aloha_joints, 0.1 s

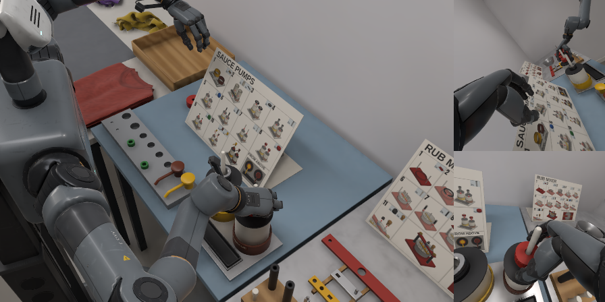R joints 51 94 -82 141 20 -47 118, 488 -188 1040, 11 36 -93, 96 -30 0, 70, tips 17 3 124, 27 90 125, 6 90 124, -13 40 67. L joints -10 90 23 112 136 -58 -48, 496 315 1204, 18 -32 -93, -46 81 -37, 34, tips 16 -21 124, 26 -72 125, 6 -72 125, -13 -40 66. Torso joints 760. Base. Camera 195 -784 1967, 23 63 -74, 94 -35 0
[-0.179, 1.564, 0.402, 1.960, 2.369, -1.019, -0.844, 0.36, 0.016, -0.021, 0.124, 0.026, -0.072, 0.125, 0.006, -0.072, 0.125, -0.013, -0.040, 0.066, 0.895, 1.640, -1.433, 2.467, 0.345, -0.824, 2.067, 0.73, 0.017, 0.003, 0.124, 0.027, 0.090, 0.125, 0.006, 0.090, 0.124, -0.013, 0.040, 0.067, 0.760, 0.000, 0.000, 0.000]

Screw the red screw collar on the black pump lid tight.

[-0.178, 1.564, 0.400, 1.959, 2.369, -1.019, -0.844, 0.36, 0.017, -0.021, 0.124, 0.026, -0.072, 0.125, 0.006, -0.072, 0.125, -0.013, -0.040, 0.066, 0.908, 1.674, -1.441, 2.438, 0.403, -0.667, 1.906, 0.73, 0.017, 0.003, 0.124, 0.028, 0.089, 0.125, 0.006, 0.090, 0.124, -0.013, 0.040, 0.066, 0.760, 0.000, 0.000, 0.000]
